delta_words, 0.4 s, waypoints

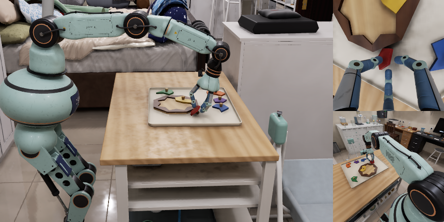R 147 620 1536, -29 96 4, 95 29 -13, 32, tips 0 -24 147, 21 12 147, -20 12 147. Base. Camera 661, 0 39 92, 100 -1 0

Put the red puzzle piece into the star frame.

R left 9 down 11 away 2 close 1t500500500i500500500m500500500 B500500500
